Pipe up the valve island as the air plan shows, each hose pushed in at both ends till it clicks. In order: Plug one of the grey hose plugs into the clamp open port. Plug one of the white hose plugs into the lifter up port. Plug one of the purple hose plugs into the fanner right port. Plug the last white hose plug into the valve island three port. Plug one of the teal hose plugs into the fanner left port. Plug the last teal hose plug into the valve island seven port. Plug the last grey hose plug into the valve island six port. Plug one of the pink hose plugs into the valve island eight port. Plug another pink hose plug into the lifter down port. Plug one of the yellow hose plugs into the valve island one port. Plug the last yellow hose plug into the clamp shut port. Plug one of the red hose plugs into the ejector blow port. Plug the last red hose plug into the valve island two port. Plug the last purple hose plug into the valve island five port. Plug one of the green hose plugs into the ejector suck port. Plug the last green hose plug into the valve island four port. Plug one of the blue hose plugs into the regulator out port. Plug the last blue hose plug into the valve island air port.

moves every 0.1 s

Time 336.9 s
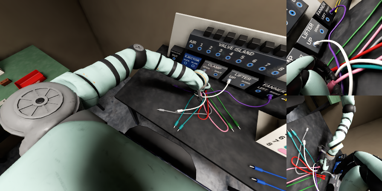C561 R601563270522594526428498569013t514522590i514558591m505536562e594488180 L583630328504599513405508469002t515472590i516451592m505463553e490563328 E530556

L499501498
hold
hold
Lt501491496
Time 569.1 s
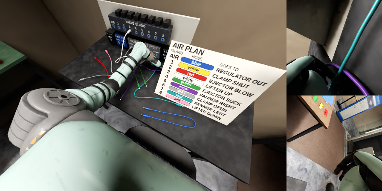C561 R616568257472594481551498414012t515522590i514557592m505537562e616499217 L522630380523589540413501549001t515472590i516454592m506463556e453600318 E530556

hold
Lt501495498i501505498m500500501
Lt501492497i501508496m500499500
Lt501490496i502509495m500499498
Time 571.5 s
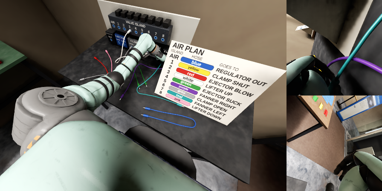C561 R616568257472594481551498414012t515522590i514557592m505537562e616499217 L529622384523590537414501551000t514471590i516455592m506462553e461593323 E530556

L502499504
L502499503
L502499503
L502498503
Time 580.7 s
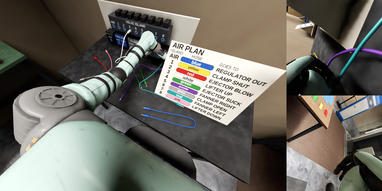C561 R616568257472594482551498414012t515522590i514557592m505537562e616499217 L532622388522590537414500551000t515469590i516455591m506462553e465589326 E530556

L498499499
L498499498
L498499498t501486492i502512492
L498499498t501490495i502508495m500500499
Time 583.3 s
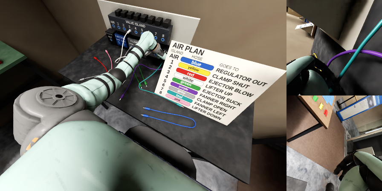C561 R616568257472594481551498414012t515522590i514557592m505537562e616499216 L531622387522590537414500551000t515469591i516455592m506462552e463589325 E530556

Lt500493495i501505495m500501504
Lt499503499i499494499m499501505
Lt499509501i499489500m499501507
Lt500511502i499489501m500500504
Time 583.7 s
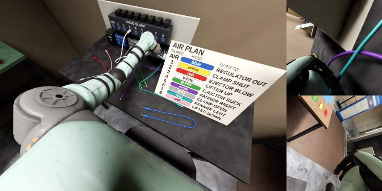C561 R616568257472594481551498414012t515522590i514557592m505537562e616499216 L531622386522590537414500551006t514474591i515447591m505463559e463590325 E530556

L499498499t500508501i499493501m500500502
Lt500502499m500500503
Li499500500
Li500501500
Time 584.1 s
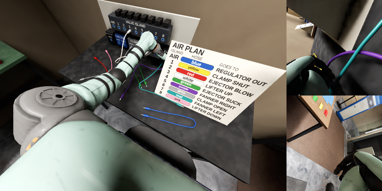C561 R616568257472594481551498414012t515522590i514557592m505537562e616499216 L531622387522590537414500551012t514478590i514443592m505464562e464590325 E530556

hold
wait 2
R493501502501503498500 L495491493
R486504505501507496500 L491482487
R480505507502511494500 L487475482
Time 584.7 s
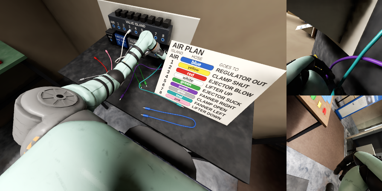C561 R614570258474595484546497411012t515522590i514557592m505537562e616500218 L529618384522590537414500551012t514478590i514443592m505464562e460591324 E530556

R475507509502514492500 L484470478
R474508510502515492500 L482472476499502500500
R474508510503515492500 L480477476499505500500
R474509510503515492500 L480484478499511500500
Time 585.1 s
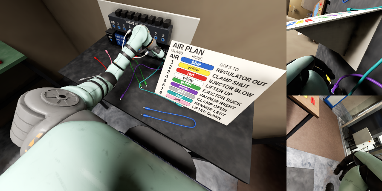C561 R603574263484598492525496403012t515522590i514557592m505537562e618504223 L522607374523590537415500553012t514478590i514443592m505464562e450594323 E530556

R474509510503515493500 L481490480498516501500
R474509510503514493500 L482493482498518501500
R474509510503514492500 L481494484498519501500
R474509510503515492500 L481494484498519501500
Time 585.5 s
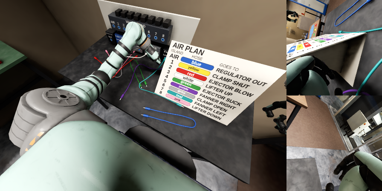C561 R592578269495600498503498400012t515522590i514557592m505537562e618508231 L514604366530591528432500573012t514478590i514443592m505464562e442591324 E530556

R474509510503515493500 L481495484499518501500
R474510510503515493500 L482496485499518501500e491492504
R474509510502515493500 L484497485498519501500e493491504
R477508509502513493500 L485497485498519502500e493490505
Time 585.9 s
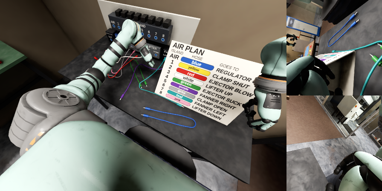C561 R583583273506600501483502401012t515522590i514557592m505537562e617513239 L508602359535592519451500587012t514478590i514443592m505464562e437588326 E530556

R480507508503511494500 L486498484499518502500e492490505
R484505506502509496500 L488499483499518501500e493491504
R489503503501507497500 L490501482499518500500
R494502501 L493505481500518500500
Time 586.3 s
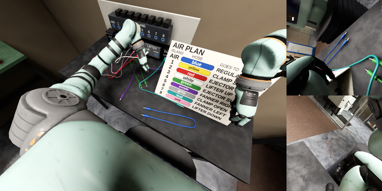C561 R575586277516599502467507406012t515522590i514557592m505537562e615516245 L502603351538592507481501598012t514478590i514443592m505464562e433584326 E530556

L496510480500518500500
L498515480499518501500e499496502
L500518479499518501500e500495503
L501521478500518500500e502500501
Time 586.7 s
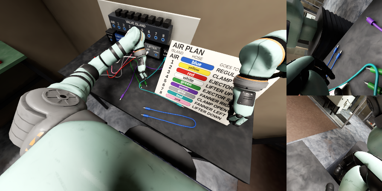C561 R574586277516599502466507406012t515522590i514557592m505537562e614516246 L501610342538593496509501600012t514478590i514443592m505464562e432583327 E530556

L502523478500518500500e505503500
L503523480500516500500e507503500
L504521482500514500500
L503516485500511500500
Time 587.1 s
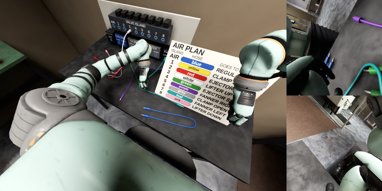C561 R574586277516599502466507406012t515522590i514557592m505537562e614516245 L502621333536592486533501594012t514478590i514443592m505464562e434585326 E530556

L503511489500507500500e505501501
L502505494500503500500e503497502
L500500498500501500500
hold
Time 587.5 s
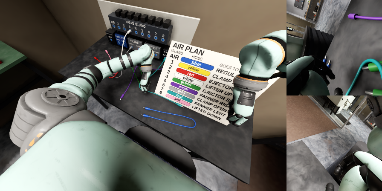C561 R574586277516599502466507406012t515522590i514557592m505537562e614516246 L503624331535592484540501592012t514478590i514443592m505464562e435586327 E530556

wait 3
R501499499
R502499499
hold
hold
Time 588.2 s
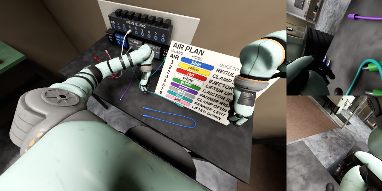C561 R575586277516599502466507406012t515522590i514557592m505537562e615516245 L503624331535592484540501592012t514478590i514443592m505464562e435586327 E530556

hold
L500502499i500501499
L501505499t501496499i501504498m500500499
L502508500499499501500t500499500i500501500m500500501
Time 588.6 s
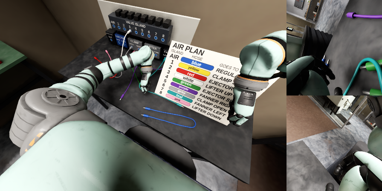C561 R575586277516599502466507406012t515522590i514557592m505537562e615516245 L503626331534592484540502592009t514476590i515445591m505464562e436586326 E530556

L502510500t500496499i500504499m500500499
L503510499499499500500t500500501i500500501m500500501
L503510499499499500500t500499500i500502500m500500499
L501508500t500501501i500499501m500500501
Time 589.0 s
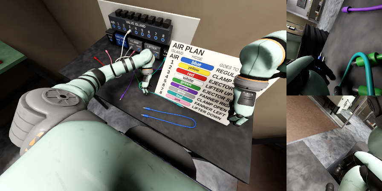C561 R575586277516599502466507406012t515522590i514557592m505537562e615516245 L504631331534592482538504592007t514475590i515447591m505464562e438589325 E530556

L501504499
L501501499500500500500
Li500499500
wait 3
L499499499
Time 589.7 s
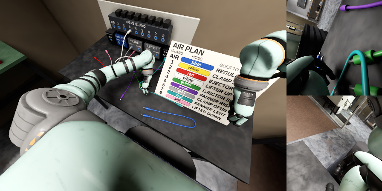C561 R575586277516599502466507406012t515522590i514557592m505537562e615516245 L505633331534592482538504592009t514476591i515445592m505464563e439590325 E530556

L499500499
L500500499
L500500499
L500500499
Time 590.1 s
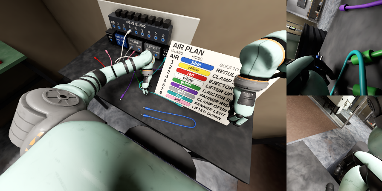C561 R575586277516599502466507406012t515522590i514557592m505537562e615516245 L504633331534592482538504592009t514476591i515445592m505464563e439590324 E530556

L500501499
hold
L500498499
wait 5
L499499499t500497500i500503500
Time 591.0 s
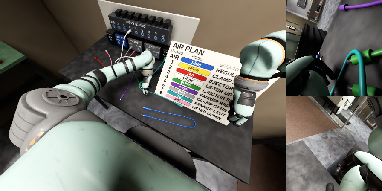C561 R575586277516599502466507406012t515522590i514557592m505537562e615516245 L505633331534592482538504592009t514476591i515445592m505464563e439590324 E530556

Lt500495500i500505500
Li500505500
Li501505500
Li501505500
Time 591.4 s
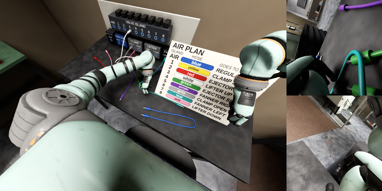C561 R575586277516599502466507406012t515522590i514557592m505537562e615516245 L504633331534592482538504592002t514472591i515450592m505464563e439590324 E530556

Li501505500
Lt500498500i500505500
Lt500496500i500505500
Li500505500
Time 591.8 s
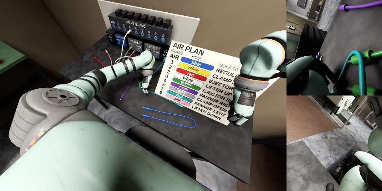C561 R575586277516599502466507406012t515522590i514557592m505537562e615516246 L504633331534592482538504592000t514470591i516455592m505464563e439590325 E530556

Lt501495500i501505499
Lt501496498i501504498
Lt502489494i502510494m500500498
Lt502484490i503515489m500500497
Lt503483489i504516488
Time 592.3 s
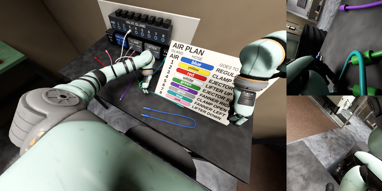C561 R575586277516599502466507406012t515522590i514557592m505537562e615516246 L504633331534592482538504592000t514469592i516456592m505464561e439590325 E530556

Li503515488m500500497
Lm500500497
hold
Lm500500497
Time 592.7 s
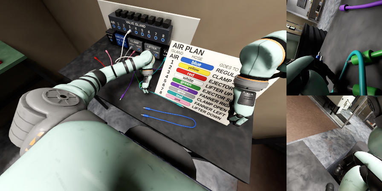C561 R575586277516599502466507406012t515522590i514557592m505537562e615516246 L504633331534592482538504592000t514469591i516456592m505463557e439590325 E530556

L500499499
L500498499m500500497
L500496499
L500493498500501500500t502485491i503513491m500499498
L498490498501504500500t502490494i502509494
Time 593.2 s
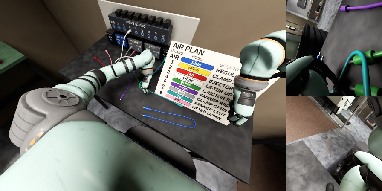C561 R575586277516599502466507406012t515522590i514557592m505537562e615516245 L505632331534592482539504592000t514469591i516456592m505463554e439589325 E530556

L496489498501508499500t501491495i501508495m500499499
L494489499502511499500i502508495
L490490501502513499500e498481511
L485493504502512499500e493479511
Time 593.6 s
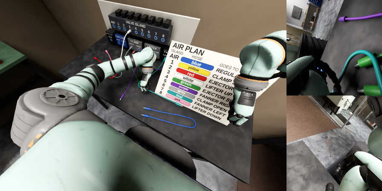C561 R575586277516599502466507406012t515522590i514557592m505537562e615516245 L502628331532593480551501586000t515470592i517456592m505462553e437584328 E530556

L481496506501510499500e491483507
L480497507501508499500e491488504
L481498508501507499500e491488503
L483499508501505500500e493488503
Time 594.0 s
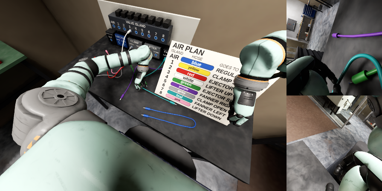C561 R575586277516599502466507406012t515522590i514557592m505537562e615516245 L493627335531592477564498577000t514470591i516456592m505462553e432577330 E530556

L486498507501504500500
L490498505500503500500
L493499503500502500500
hold
